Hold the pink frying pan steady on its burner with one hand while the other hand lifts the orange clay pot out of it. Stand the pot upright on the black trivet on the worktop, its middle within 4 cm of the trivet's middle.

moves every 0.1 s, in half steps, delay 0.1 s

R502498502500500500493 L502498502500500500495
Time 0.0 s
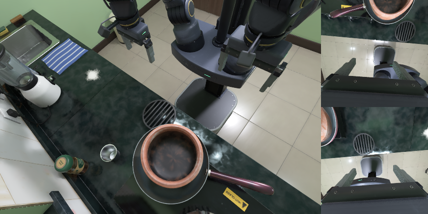C563 R465610367500600500424500565110e474553445 L542598322500600500424500565110e604550369

R503500493 L500504490500506500500
R507502477498502502485 L500514469500516500490
R510504457496506501500 L500526447500526500500
R515506442494508501489 L501532433500534500495
R520508430493508503500 L502534427500536500500
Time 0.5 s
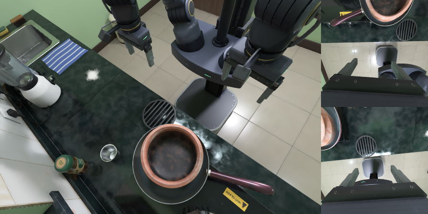C563 R467611358500600498426501568088e473554438 L542603312500600501436500577095e599550365

R521508423493508503493 L500536427498538500495
R522508419493510503500 L500536427498538502500
R520508418491510502492 L500534425498538502495
R522508419491510502500 L500534425500538500500
R522508417491510502493 L500536425498540500495
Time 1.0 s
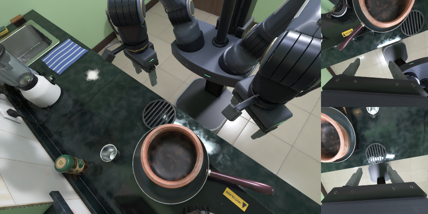C563 R473614336497600492432504574073e475560419 L542613292500600501467499594085e589553354

R520510418491508502500 L500536427498538500500
R520510416491508502492 L500534425498540500495
R520514416491510502500 L498538426500540500500
R518520418491510502493 L498542428500538500495
R514528429491510502500 L498548436498538502500
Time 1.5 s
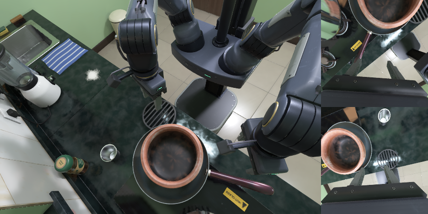C563 R478617314494599486439507579051e482570400 L542623271500600501502499600070e580562339

R511536441491508502492 L499554443498538502495
R506538458493506503500 L500556457498534500500
R501536474496506501500 L499554473498530500500
R498524489 L500536492498520500500
R498510500 L500514500
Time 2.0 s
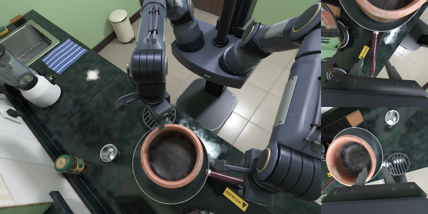C563 R479627303492598483443510582043e485577392 L541637261500600500530500595065e578569330

R499500504498500500500
hold
hold
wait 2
R501498506 L501496506
hold
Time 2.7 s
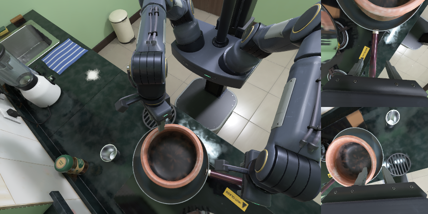C563 R479627303492598482443510582043e485577392 L541637261500600500530500595065e578569331

hold
L499498504
hold
R500502502 L499502504
R498516500 L500520502
R494534497 L500542500500502500500
R493556493 L498562500
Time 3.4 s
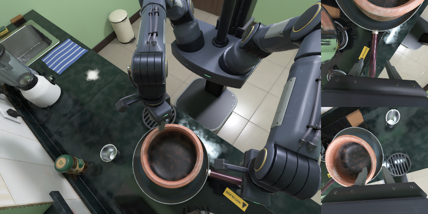C563 R479629303492598482443510582043e484578392 L541640261500600500530500595065e578570330

R492566490 L498570500
R492568488 L500564500
R494562491 L500550500500500500460
R495546493 L500524502500500502460
R496536497 L500506502500500500460
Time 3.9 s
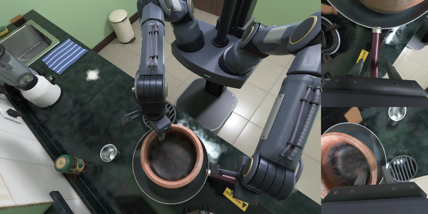C563 R477646299492598482444510582043e483583388 L541656260500600500531499595065e577574326

R496528497
R498526498
R498514500 L499498504498500500460
R500502502 L501498504498500502462
hold
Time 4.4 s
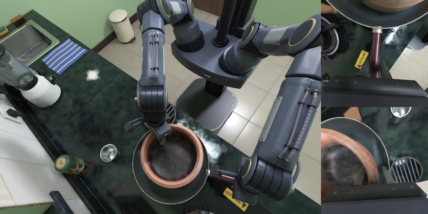C563 R477652298492598482444510582043e482585387 L541656260500600500531500595026e577573327

R499498504500500502460
R500498502500500500460
R502498502498500500460
hold
R499498504500500500464
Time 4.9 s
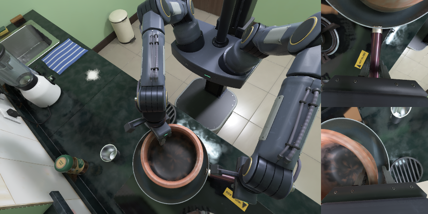C563 R477652298492598481443511582029e482585387 L541656260500600500531501595025e577573327

hold
R502496502
hold
hold
hold
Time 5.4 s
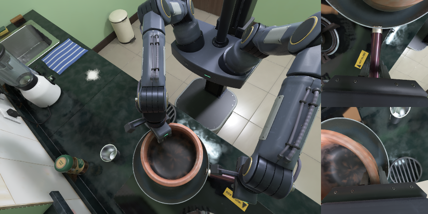C563 R477652298491598483444509582021e483586386 L541656260499600499531501595025e577573327

hold
R502486502
R502472502
R502454500
R500438500
R500422502
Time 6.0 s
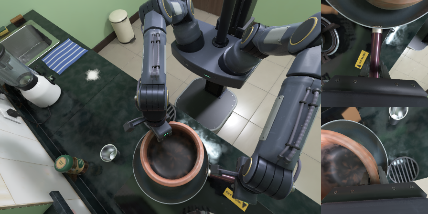C563 R477646298490598485443507582021e484585386 L541656260500600500531500595025e577573327

R500418502
R502426500
R502446500
R502466500
hold
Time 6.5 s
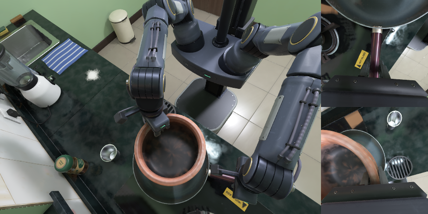C563 R477632298490598484443508582021e487584386 L541656260500600500531500595025e577573327

hold
hold
R500492502493500497500
R500490502491500494500
R498490512
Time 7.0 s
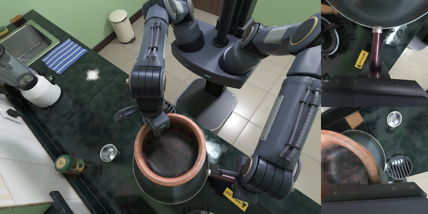C563 R477632298491598483443509582021e487583387 L541656260500600500531500595025e577573327

R493490527e470472529
R484490550e458454549
R478490569e454440567
R475490587493500495500e453432583
R473492597e458438588
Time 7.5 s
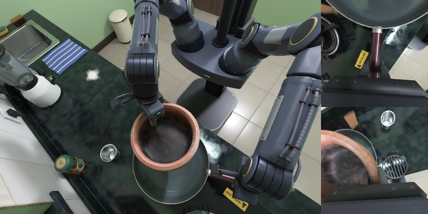C563 R472632312491598482443510582021e478571401 L541656260500600500531500595025e577573327

R468490602e462444590
R468490602e469454588
R468494600e477462587
R470502600e482470584
R468514600e484474580
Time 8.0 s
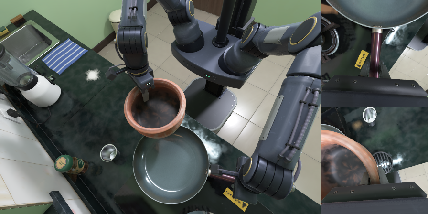C563 R464633338492598482443510582021e472559426 L541656260500600500531500595025e577573327

R472528592e488482571
R474546583e489488555
R481562566e488498532
R487576544e485506505
R495586524e481516480 L500498502500500500500
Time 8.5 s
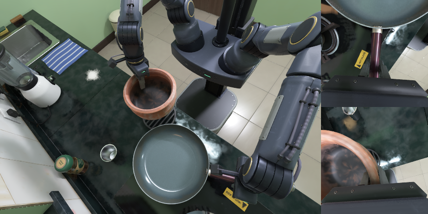C563 R457648356491598482444510582021e469556437 L541656260500600500531500595025e577573327

R500594512e477526463
R501594504e477530453
R504588503e479532451
R504572501e482532456
R504554501e484528466
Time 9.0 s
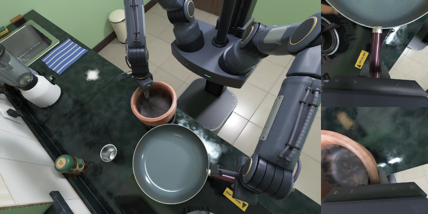C563 R457674358491598483444509582021e465562425 L541656260500600500531500595025e577573327

R502536502e486522479
R504522503e487518485
R502516502e488518488
R502510502e491514492
Re490510498
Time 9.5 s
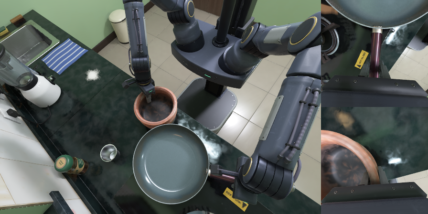C563 R457682358491598483444510582021e464565420 L541656260500600500531500595025e577573327

Re489506502
Re489506502
Re489506502
Re489506504
R502492500493500497500e491506506
R502498500498500500525e489506504 L500498502500500500540
Re489506502
hold
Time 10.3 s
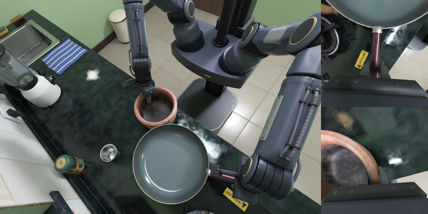C563 R457682357490598483443508582021e464566419 L541656260500600500531500595025e577573326

hold
hold
hold
hold
hold
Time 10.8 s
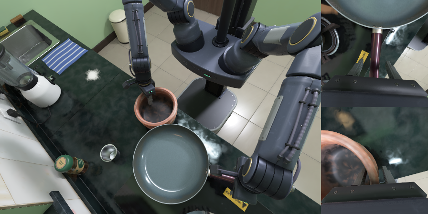C563 R457682357492598482444510582046e463566420 L541656260500600500531500595065e577573326

R501488504 L501486504
R504470509 L501466504
R506446513 L500440502
R507424516 L500420502
R509410518 L500408502
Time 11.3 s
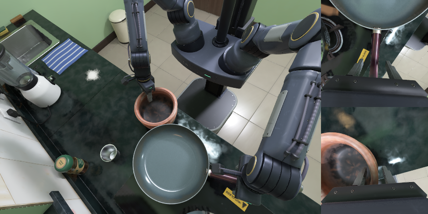C563 R458672359492598481444511582046e465561428 L541645260500600500531501595065e578571329

R508408520 L499406504
R508408520 L500406502
R509410518 L500406502
R507420516 L502418502
R506434513 L501432504
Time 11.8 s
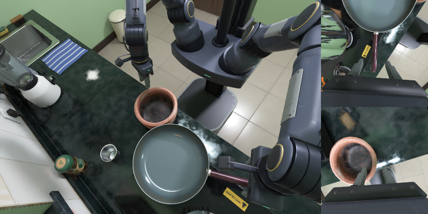C563 R460649364492598481444511582046e471554444 L541622260499600500531501595065e576569331

R504456511 L499456504
R501480506 L500480502
hold
hold
hold
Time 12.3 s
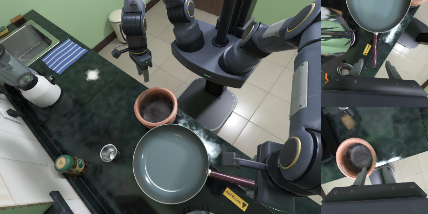C563 R460643365492598482444511582046e473553447 L541616260500600500531500595065e575569331

hold
hold
hold
hold
hold
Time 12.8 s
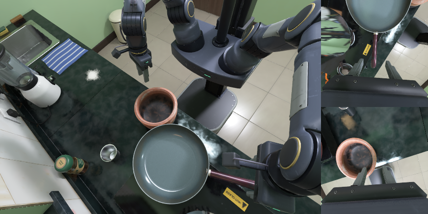C563 R460643365492598482444511582046e473553447 L541616260500600500531500595065e575569331

hold
hold
hold
hold
hold
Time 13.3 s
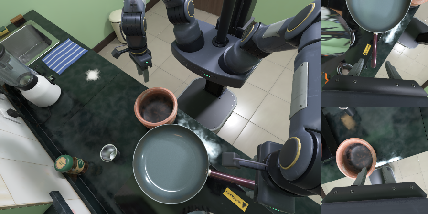C563 R460643365492598482444511582046e473553447 L541616260500600500531500595065e575569331

done
